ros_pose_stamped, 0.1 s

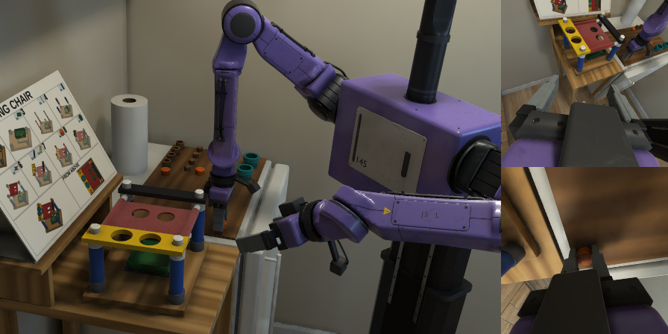R 290 -376 879, 0 0 -100, -71 -71 0, 28. L 474 45 1139, 20 -79 -57, -97 -24 0, 94. Base. Camera 1059 784 1735, -53 -72 -44, -82 56 7
right_pose: {position: {x: 0.2902, y: -0.3765, z: 0.8794}, orientation: {x: 0.924, y: -0.381, z: 0.001, w: 0.001}}
right_gripper: {position: 0.0279}
left_pose: {position: {x: 0.4743, y: 0.0454, z: 1.1393}, orientation: {x: 0.699, y: -0.547, z: 0.363, w: 0.285}}
left_gripper: {position: 0.0940}
base: {forward: 0.0000, left: 0.0000, turn_left: 0.000}

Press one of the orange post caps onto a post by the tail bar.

right_pose: {position: {x: 0.2923, y: -0.3833, z: 0.9192}, orientation: {x: 0.924, y: -0.382, z: 0.001, w: 0.001}}
right_gripper: {position: 0.0179}
left_pose: {position: {x: 0.4740, y: 0.0455, z: 1.1394}, orientation: {x: 0.699, y: -0.547, z: 0.363, w: 0.284}}
